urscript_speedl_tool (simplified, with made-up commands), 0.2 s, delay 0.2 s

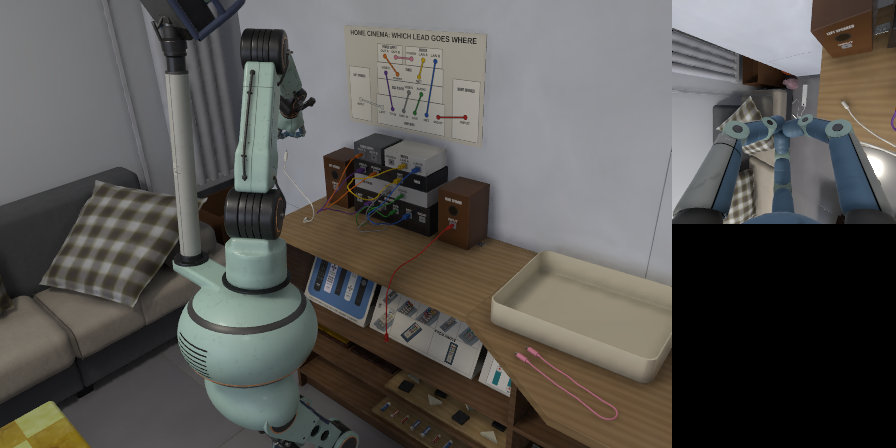R -199 583 1831, -14 71 69, 12 71 -70, 0, tips 0 -7 145, 5 4 135, -7 1 135. Base. Camera 923, -3 45 89, 100 7 0

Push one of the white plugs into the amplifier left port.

speedl(in_tool([-0.017, 0.184, 0.108, 0.00, 0.66, -0.21]), a=5)
rq_move(254)
set_thumb([0.000, 0.007, -0.006])
set_index([0.000, 0.000, 0.000])
set_middle([0.000, 0.000, 0.000])
set_base([0.000, 0.000, 0.00])
